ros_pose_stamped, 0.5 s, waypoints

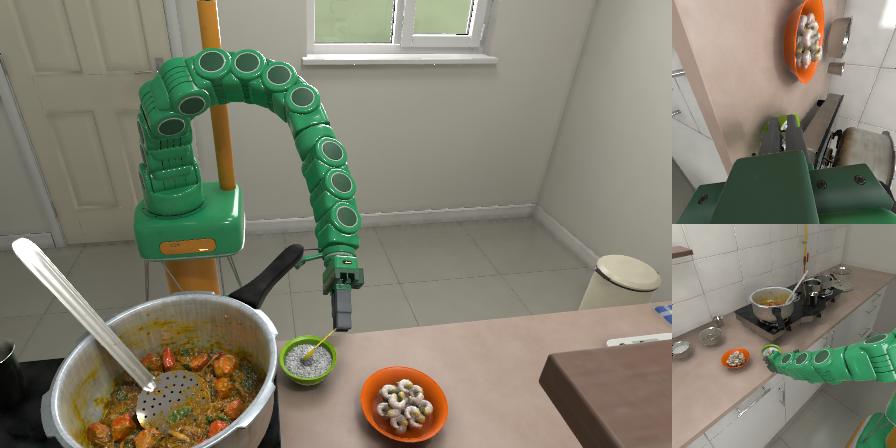R 671 403 65, 86 -9 -50, 51 18 84, 10. Camera 1270 277 652, -84 15 -51, 16 99 2
pose: {position: {x: 0.6714, y: 0.4026, z: 0.0648}, orientation: {x: 0.572, y: 0.652, z: 0.288, w: 0.407}}
gripper: {position: 0.0095}

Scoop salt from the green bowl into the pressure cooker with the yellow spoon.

pose: {position: {x: 0.6696, y: 0.4018, z: 0.0624}, orientation: {x: 0.541, y: 0.713, z: 0.205, w: 0.396}}
gripper: {position: 0.0000}
